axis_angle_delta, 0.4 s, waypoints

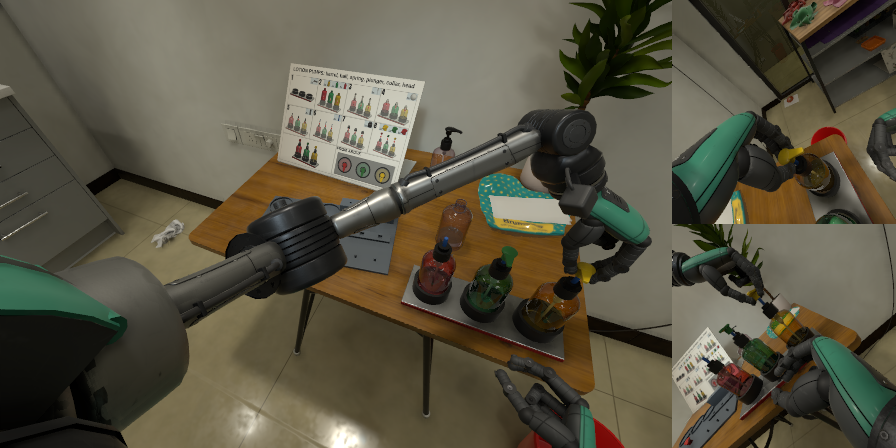R 376 -102 818, 53 84 -14, 84 -54 0, 15, tips 15 32 124, 23 62 125, 6 62 125, -10 40 66, -21 39 60. L 513 -150 930, -6 -5 -100, -10 99 -5, 7, tips 14 -34 124, 24 -58 126, 6 -54 124, -10 -41 60, -21 -41 53. Base. Head 27 39. Camera 128 39 1304, 61 35 -71, 45 -89 -5

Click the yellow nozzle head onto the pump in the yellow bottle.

right position: 0.0 0.0 0.0; gripper: 1.5; thumb: 0.0 0.0 0.0; index: 0.0 0.0 0.0; middle: 0.0 0.0 0.0; ring: 0.0 0.0 0.0; little: 0.1 0.0 0.0
left position: 0.0 0.0 0.4; gripper: 0.0; thumb: 0.1 -0.5 -0.1; index: -0.1 0.4 -0.1; middle: 0.0 0.1 0.0; ring: 0.0 0.0 0.0; little: 0.0 0.0 0.0
base: 0.0 0.0 0.0
